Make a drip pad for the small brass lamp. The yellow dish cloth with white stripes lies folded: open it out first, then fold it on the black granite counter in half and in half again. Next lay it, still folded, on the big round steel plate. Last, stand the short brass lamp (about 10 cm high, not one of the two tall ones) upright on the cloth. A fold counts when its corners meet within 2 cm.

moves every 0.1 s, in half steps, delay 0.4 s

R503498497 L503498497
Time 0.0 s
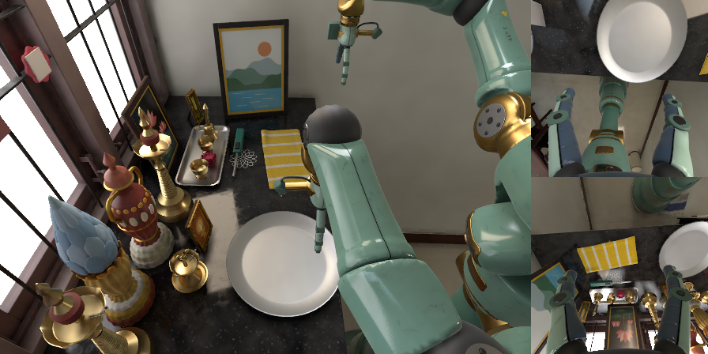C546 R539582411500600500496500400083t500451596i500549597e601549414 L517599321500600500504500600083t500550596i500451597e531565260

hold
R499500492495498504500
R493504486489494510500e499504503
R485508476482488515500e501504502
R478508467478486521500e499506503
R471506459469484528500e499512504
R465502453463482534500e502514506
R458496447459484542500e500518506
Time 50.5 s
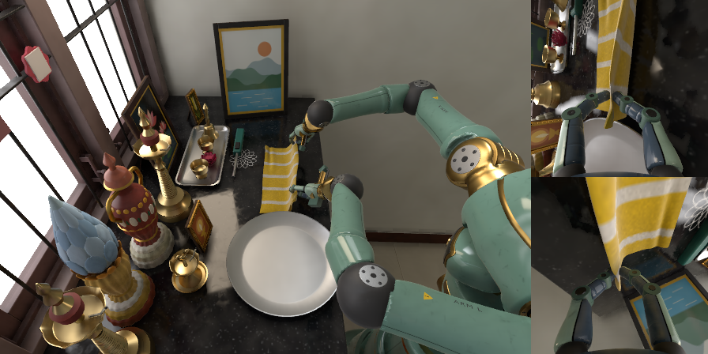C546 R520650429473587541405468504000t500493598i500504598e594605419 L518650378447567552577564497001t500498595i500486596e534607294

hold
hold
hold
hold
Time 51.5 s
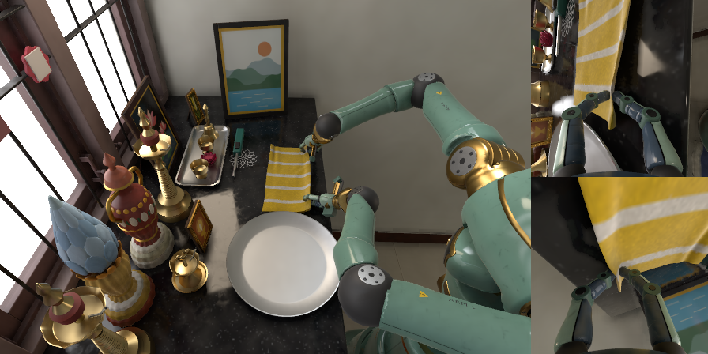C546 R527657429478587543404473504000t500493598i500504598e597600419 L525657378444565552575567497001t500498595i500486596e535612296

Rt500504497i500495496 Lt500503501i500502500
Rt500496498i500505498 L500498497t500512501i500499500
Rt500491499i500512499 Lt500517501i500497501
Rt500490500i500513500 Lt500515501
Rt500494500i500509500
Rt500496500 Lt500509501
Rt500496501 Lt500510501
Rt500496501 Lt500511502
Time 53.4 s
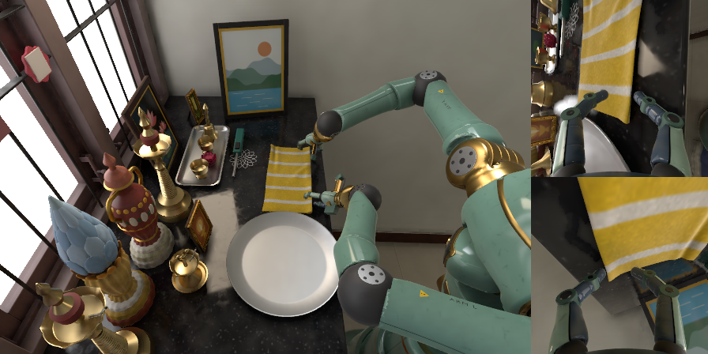C546 R528654428478587543404473504025t500480597i500516597e597599419 L527654378445565552575566497029t500523597i500484597e535611296

R492486488498462489500t500498500 L494482484500498482500t500496499
R492486485498462489500t500496500i500504500 L493482482501498483500
R492488485498462489500t500497500 L493482482503498482500
R490488485498464489500t500496500i500505500 L491484481501500480500
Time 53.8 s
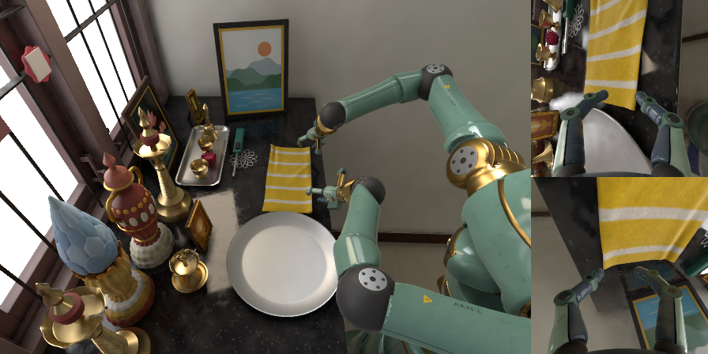C546 R528649426475589538403478486031t500479597i500520597e599595419 L527648375450570552581559498025t500519597i500484597e533607293

R490488485498464489500 L490484479501500480500
R491488484498462489500t500496500i500505500 L489484481501498483500
R490490482498462489500i500503500 L490484482501498483500
R490492482498464489500t500496500i500504500 L489484481500498482500i500499500
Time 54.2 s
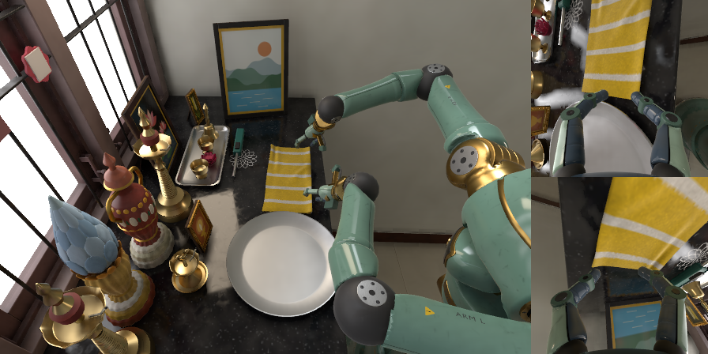C546 R525647424473592529409486460038t500475597i500524597e599595419 L525645372459575552588548500022t500517596i500484597e531605288

R490494479498464489500t500497500i500503500 L487486479500498482500
R489494478498462489500t500495500i500505500 L484486479501498483500t500501500i500498500
R487494476498462489500 L486488478501498483500
R487496476498464489500t500495500i500505500 L483486478501498486500t500502500i500498500
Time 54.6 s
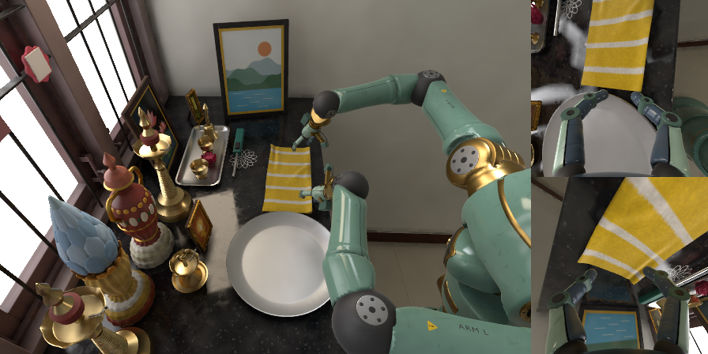C546 R522645420475595520423493437047t500471597i500529597e597599419 L523642368470580552594535501022t500517596i500484597e530604283

R488498474498464489500t500497500 L482488476501498486500t500502500
R486500472498462489500t500496500i500505500 L480488475501500486500t500503500i500498500
R486502472498462489500i500503500 L480488475500500484500t500502500
R488502471498464489500t500496500i500504500 L479488476501498483500t500502500i500497500
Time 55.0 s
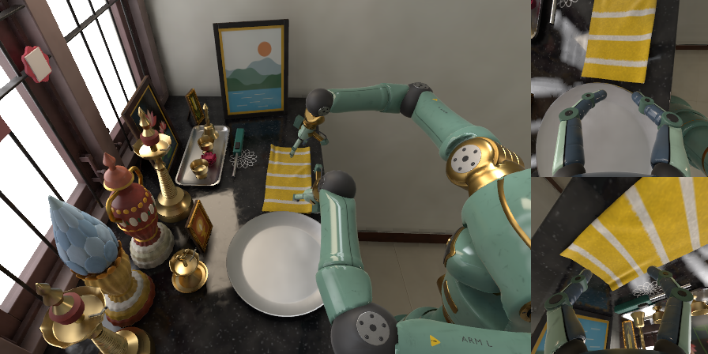C546 R519644416479597512443497418057t500466597i500533597e592607419 L519639364479583552597523502025t500518596i500482597e529604279

R488502471496464490500i500503500 L480490477502498485500i500498500
R486502472498464491500t500496500i500504500 L480490477501498486500t500502500i500498500
R489502475499468490500 L483492480499500487500
R493502480499476493500 L488492484501500492500
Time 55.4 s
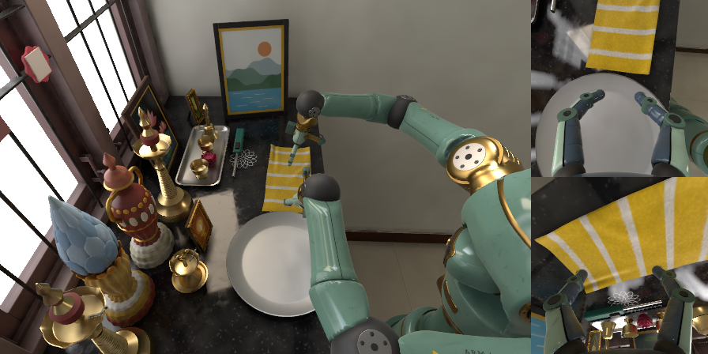C546 R516645410485599505468500405066t500461597i500538597e585614417 L515637359489585552599512503030t500521596i500480597e529604274

R497500487499486496500 L494494490500498494500
hold
L503498497500500500500
hold
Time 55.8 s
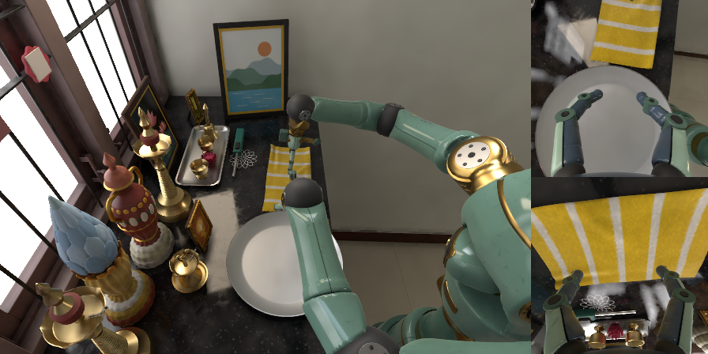C546 R513646405492600500492500400074t500457597i500542597e578618414 L510635355497585553600501504033t500523596i500478597e528605272

R503502497
R502522499
R502540499501502502500
R502544499
R502536499
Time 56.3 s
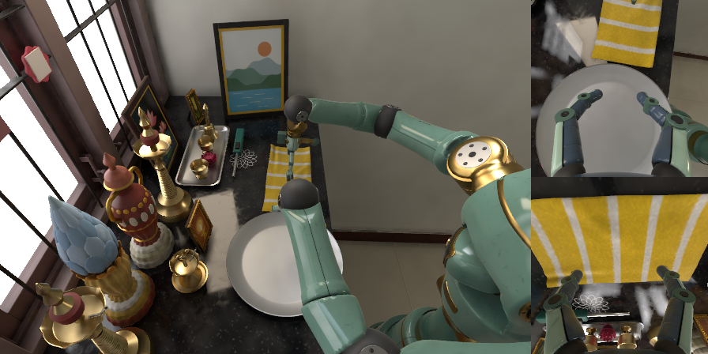C546 R513646404493600499496499400074t500457597i500542597e577619413 L510635355498585553600500504034t500523596i500478597e528605271

R502524499
R503516497
R503512497
R503510497
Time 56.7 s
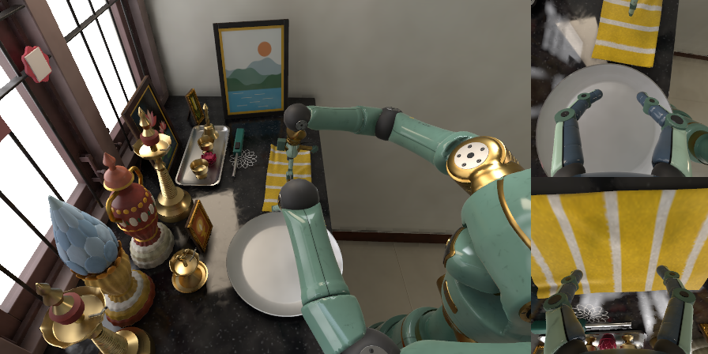C546 R513653404493600500495500400074t500457597i500542597e578621413 L510635354498585553600500504034t500523596i500478597e528605271

hold
hold
Rt500501500
hold
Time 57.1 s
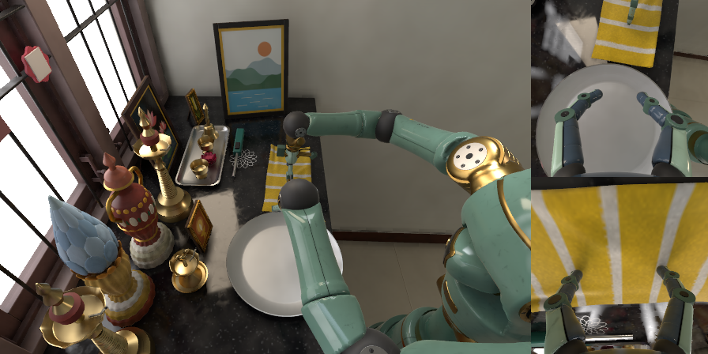C546 R512658404493600500495500400074t500457597i500542597e578622413 L510635354498585553600500504034t500523596i500478597e528605271

R502500499502502499500
R502500499502510499500
R500498497500520500500
R497500497500530500500i500499500
R497500497500534500500
R497498497500536500500
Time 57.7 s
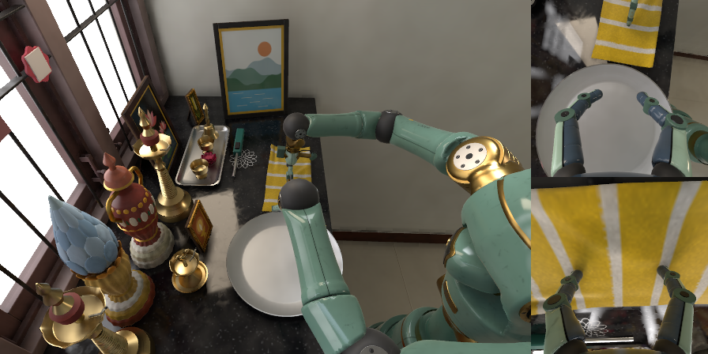C546 R512658404493600500494500400075t500457596i500543597e578622412 L510635354498585553600500504034t500523596i500478597e528605271

R496498495500536500500t500501500
R496500493503536500500i500499500
R498500489501536502500
R497500484500538500500
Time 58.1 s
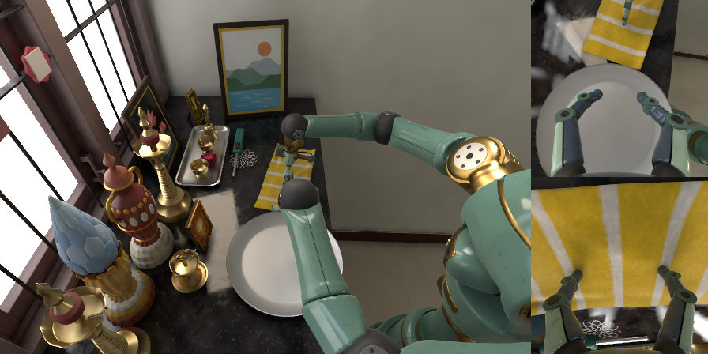C546 R512658404494600502475500403075t500457596i500543597e577623412 L510635354498585553600500504034t500523596i500478597e528605271

R496500483500538500500
R494500478500536500500
R496500477500536500500
R496500471500536500500
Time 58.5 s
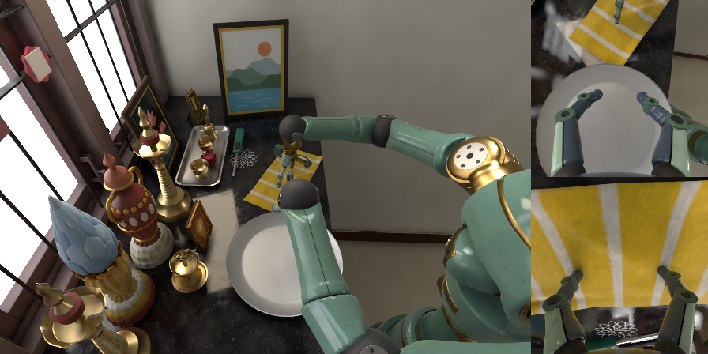C546 R511658403494600504451500413074t500458596i500542596e575625410 L510635354498585553600500504034t500523596i500478597e528605271

R495500467500536500500
R495502464500536500500i500500501
R497502463500536500500
R498502467502536499500
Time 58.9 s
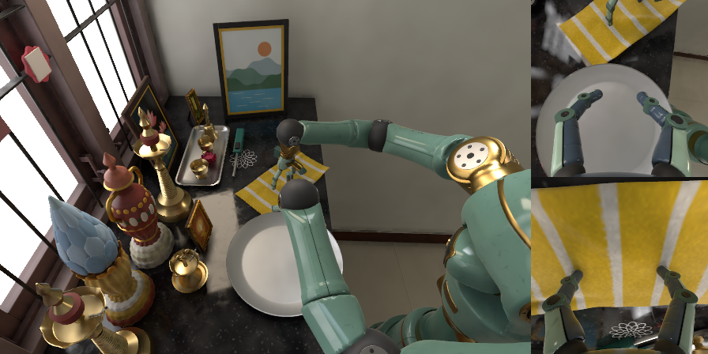C546 R509658399495600505429500430074t500457596i500542596e573627408 L510635354498585553600500504034t500523596i500478597e528605271

R499502474502536499500
R500502479500536500500
R501502480499534498500
R501502486499528498500
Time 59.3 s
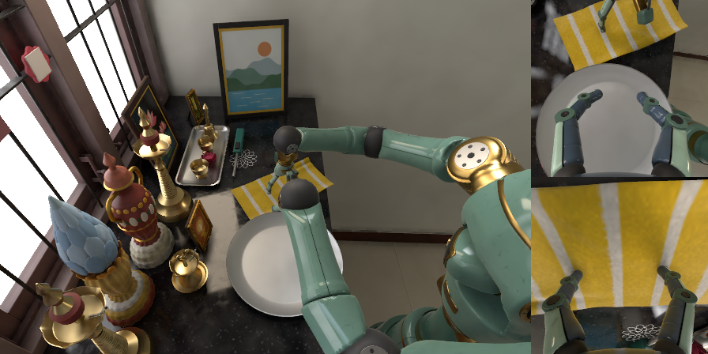C546 R508658393497600506412500452075t500457596i500543597e569630405 L510635354498585553600500504034t500523596i500478597e528605271

R501502489502522499500
R502502493502514499500i500498500
hold
R503502497
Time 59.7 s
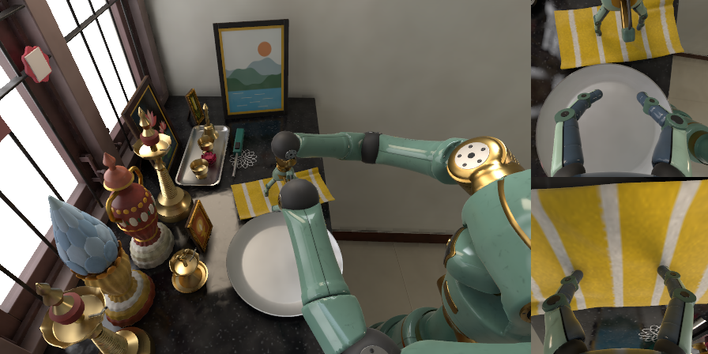C546 R507658388499600506403500476074t500457596i500543597e567632402 L510635354498585553600500504034t500523596i500478597e528605271

hold
R504500499499498498500t500504501i500495501 L503500500
R501486504490498498500t500505501i500491502e498488507 L502504511500498500500
R499474511480498499500t500510502i500484502e496474514 L500510527498496501500
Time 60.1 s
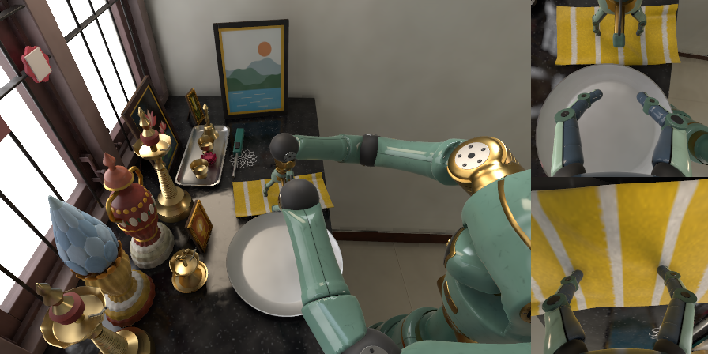C546 R507658387500600507401500487074t500457596i500543596e566633401 L510635354498585553600500504034t500523596i500478597e528605271

R498468523472500498500t500509501i500485501e499468517 L499520541497494500500
R497470530468500496500t500504500i500493500e496468514 L498532552497492500500
R494482532468500496500t500502498i500498498e495472510 L496544556498492501500
R494492532470500497500t500505499i500496499e494478505 L496550554498494501500
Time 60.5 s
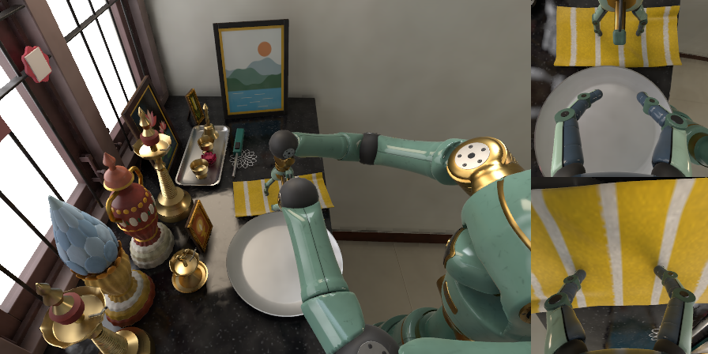C546 R507657388501600502401501487065t500461597i500537597e566632402 L509636356497585553600500505034t500523596i500478597e528605273

R495500525476500497500t500508499i500495499e492488499 L498548544497496500500
R499506520480498499500t500499500 L501542534498496501500
R499516511t500505499i500488498 L501540520
R501522504t500502500i500498500 L502538509
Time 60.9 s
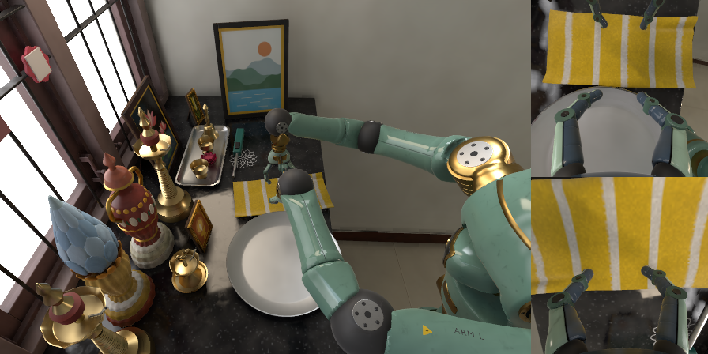C546 R505652394503598479401500487047t500468597i500527597e566625405 L508644368495586551599500511034t500523596i500478597e531607284

R503522500t500508499i500493499 L501530502
R503516497t500502500i500505501 L503520497
R503512497t500501500 L503514497
R503508497 L502508496
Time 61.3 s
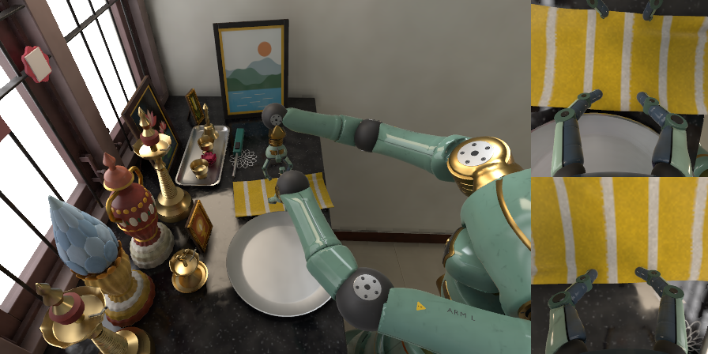C546 R504655398505594468401500486033t500474596i500518596e565624405 L507654375493587550599500513034t500523596i500478597e535612295

hold
Ri500504501 L503502497
Ri500504501
Ri500505501
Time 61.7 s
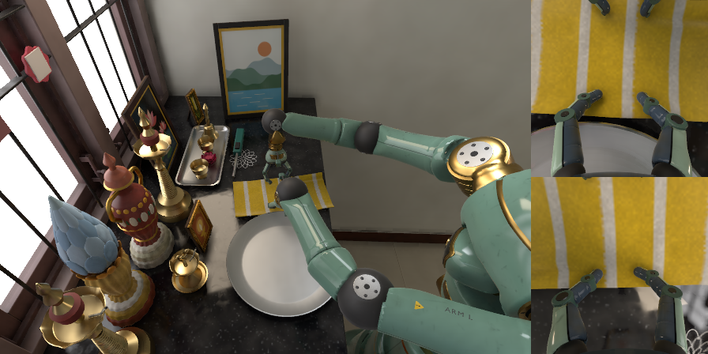C546 R504658398504595468401500486030t500478596i500519596e565625405 L507658376493587550599501513034t500523596i500478597e536615296

Rt500504501i500497501 Lt500495500i500505500
Ri500496501
Rt500505500
Rt500506500i500495500 Lt500495500i500505500
Ri500495500 Li500505500
Rt500505500i500495500 Lt500496500i500505500
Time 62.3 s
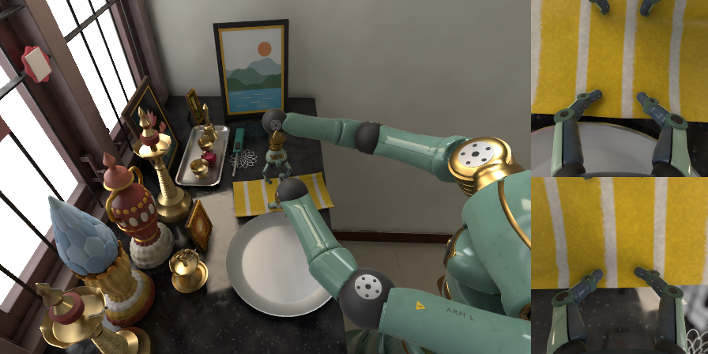C546 R504658398504595468401500486030t500479596i500519596e565625405 L507658375493586550599501513033t500522596i500478597e536615296

Rt500505500i500495500 Lt500496500i500505500
Rt500505500i500495500 Lt500496500i500505500
Rt500505500i500496500 Lt500496500i500505500
Rt500504500i500496500 Lt500496500i500504500
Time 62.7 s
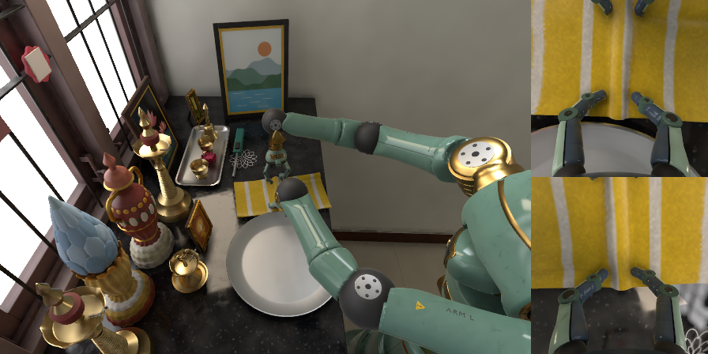C546 R504658399504595468401500486020t500484596i500515597e565625405 L507658375493586550599501513023t500516596i500483597e536615296

Rt500504500i500496500 Lt500496500i500504500
Rt500504500 Lt500496500i500504500
Rt500504500i500496500 Lt500496500i500505500
Rt500504500i500496500 Lt500496500
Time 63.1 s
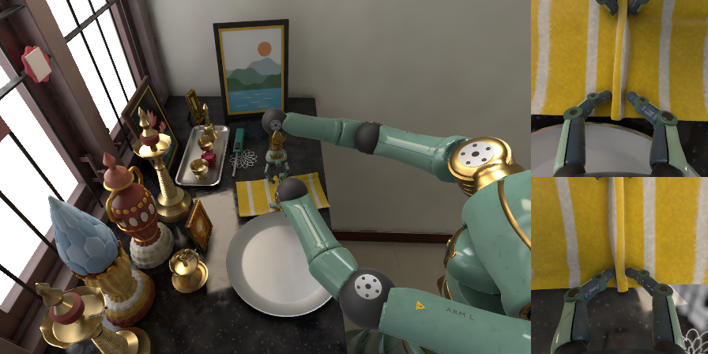C546 R504658399504595468401500486009t500490596i500510596e565625405 L507658376493586550599501513013t500512596i500488596e536615296

Rt500504500i500495500 Lt500495500i500505500
Rt500499500i500497500 Lt500499500i500506500
Rt500505498i500493497 Li500507499
Rt500510495i500486493 Lt500494498i500507497
Lt500489496i500513494
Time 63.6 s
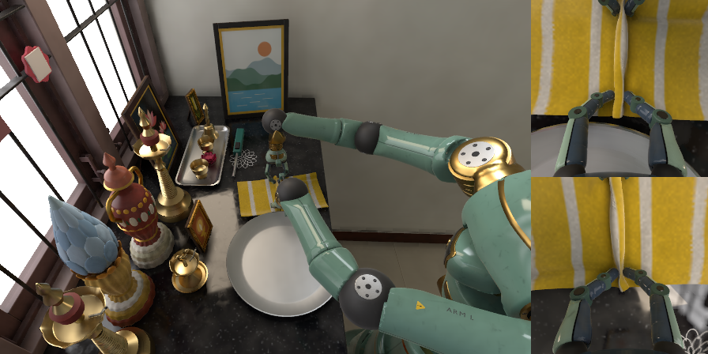C546 R504658399504595468401500486003t500494597i500508597e565625405 L507658375493586550599501513007t500508597i500490597e536615296

Lt500489495i500513493
hold
hold
R499484498499504508500 L499482496499500508500
R493462498497506518500 L493460495497502518500
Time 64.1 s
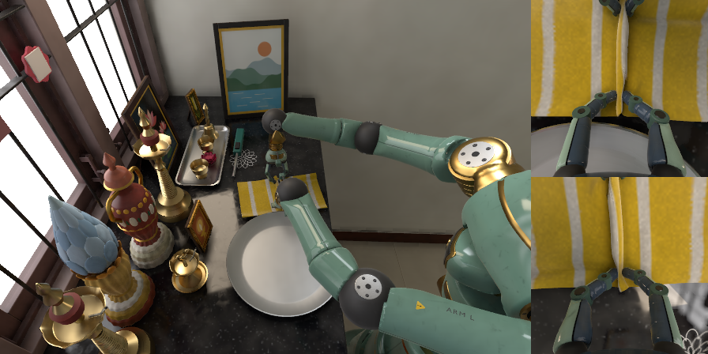C546 R504658398504595468401500486002t500495596i500507596e565625405 L507658376493586550599501513001t500506597i500494597e536615296

R490440498497506527500 L486440496495504525500
R486428499498508531500 L482430497497506530500
R476426500498510531500 L467426499498510531500
R467426502499512530500 L455426500499512530500
R460428503499514530500 L447428504499514530500
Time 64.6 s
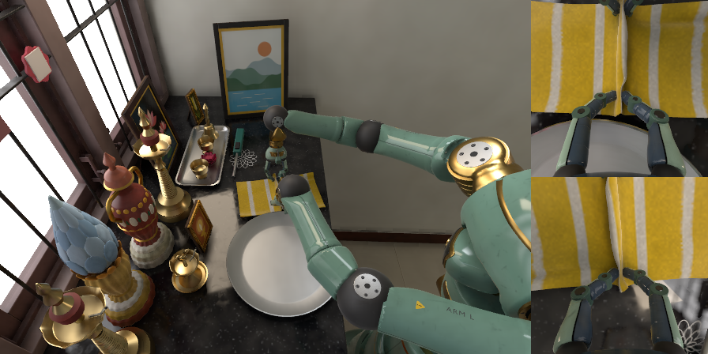C546 R503655399498594467401494488001t500495596i500507597e566625406 L506655375488586549599507512001t500506596i500494597e535612295

R460430503499514530500 L447430504499514530500
R466440503498512525500 L456440501501512526500
R476454503500510518500 L467454499500508518500
R489474499501506510500 L483474499501504510500
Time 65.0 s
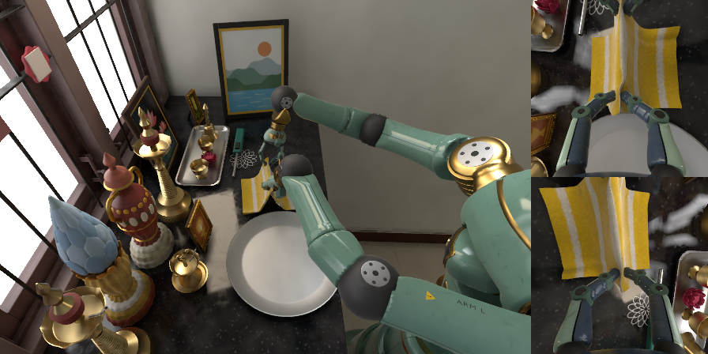C546 R497640399475591466404471495002t500495596i500508597e568621408 L498640376473583549596528505001t500506596i500494597e534603296

hold
R502498496
hold
hold
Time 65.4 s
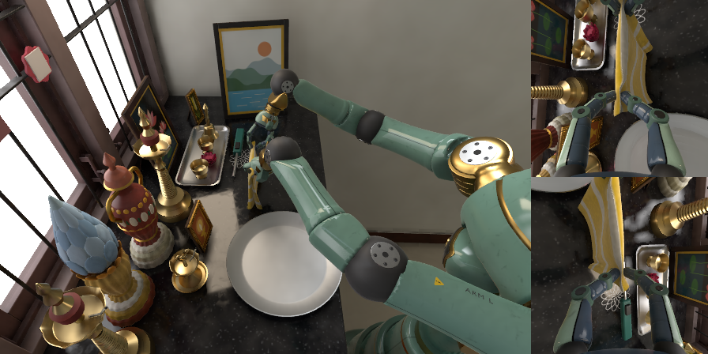C546 R489627400456584469411455504001t500495596i500508597e565619407 L488627377462577551589545497001t500506596i500494597e537598300

hold
L506498495
hold
L506498495
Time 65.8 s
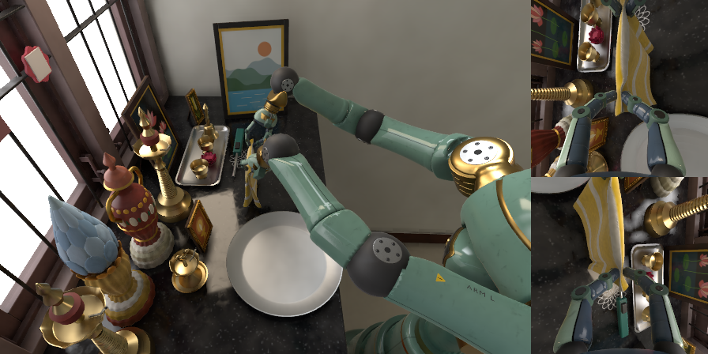C546 R488626400454584469412453505001t500495596i500508597e564619407 L487626377462577552588547497001t500506596i500494597e537597301

hold
hold
hold
hold
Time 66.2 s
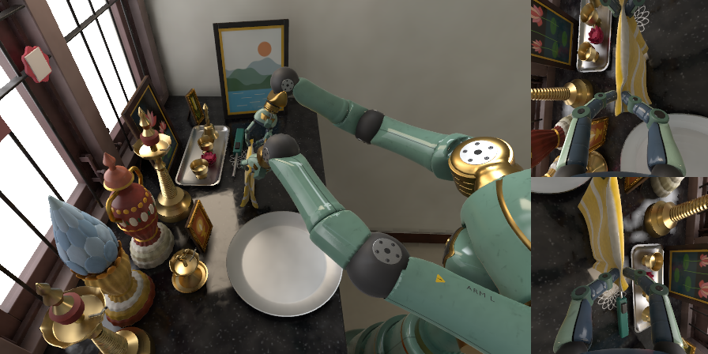C546 R488626400454584469412453505001t500495596i500508597e564619407 L487626377462577552588546497001t500506596i500494597e537597300

hold
hold
hold
hold
